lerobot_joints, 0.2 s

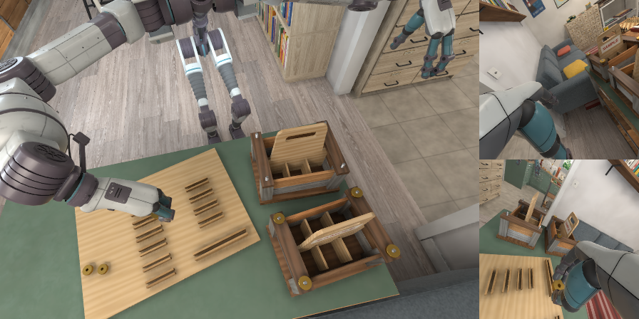R joints 131 56 -83 81 113 -71 -38, 840 -331 980, 0 0 -100, 49 87 0, 19, tips 20 36 153, 33 74 154, 9 76 155. L joints 83 72 -13 110 71 -94 24, 679 498 1045, 0 1 -100, -100 -1 0, 119, tips 21 14 152, 30 -130 154, 6 -130 154. Torso joints 279. Camera 1089 -155 1523, -49 11 -86, 34 94 -7
{"right_j1.pos": 130.9, "right_j2.pos": 56.2, "right_j3.pos": -82.9, "right_j4.pos": 80.6, "right_j5.pos": 112.6, "right_j6.pos": -71.2, "right_j7.pos": -37.6, "right_grip.pos": 16, "right_thumb_x.pos": 20.1, "right_thumb_y.pos": 35.9, "right_thumb_z.pos": 153.0, "right_index_x.pos": 33.5, "right_index_y.pos": 74.4, "right_index_z.pos": 154.4, "right_middle_x.pos": 9.2, "right_middle_y.pos": 76.4, "right_middle_z.pos": 154.6, "left_j1.pos": 82.9, "left_j2.pos": 71.5, "left_j3.pos": -13.2, "left_j4.pos": 110.4, "left_j5.pos": 71.4, "left_j6.pos": -93.7, "left_j7.pos": 23.6, "left_grip.pos": 100, "left_thumb_x.pos": 21.4, "left_thumb_y.pos": 13.5, "left_thumb_z.pos": 151.9, "left_index_x.pos": 29.9, "left_index_y.pos": -129.6, "left_index_z.pos": 153.6, "left_middle_x.pos": 5.8, "left_middle_y.pos": -130.1, "left_middle_z.pos": 154.5, "t1.pos": 279.0}

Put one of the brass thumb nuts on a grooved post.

{"right_j1.pos": 132.4, "right_j2.pos": 52.4, "right_j3.pos": -81.5, "right_j4.pos": 81.4, "right_j5.pos": 112.8, "right_j6.pos": -73.3, "right_j7.pos": -35.2, "right_grip.pos": 3, "right_thumb_x.pos": 22.3, "right_thumb_y.pos": 61.0, "right_thumb_z.pos": 145.0, "right_index_x.pos": 31.3, "right_index_y.pos": 62.3, "right_index_z.pos": 149.9, "right_middle_x.pos": 8.3, "right_middle_y.pos": 63.5, "right_middle_z.pos": 148.7, "left_j1.pos": 82.3, "left_j2.pos": 71.8, "left_j3.pos": -13.0, "left_j4.pos": 110.6, "left_j5.pos": 71.5, "left_j6.pos": -93.3, "left_j7.pos": 23.7, "left_grip.pos": 100, "left_thumb_x.pos": 21.4, "left_thumb_y.pos": 13.5, "left_thumb_z.pos": 151.9, "left_index_x.pos": 29.9, "left_index_y.pos": -129.6, "left_index_z.pos": 153.6, "left_middle_x.pos": 5.8, "left_middle_y.pos": -130.1, "left_middle_z.pos": 154.5, "t1.pos": 281.9}
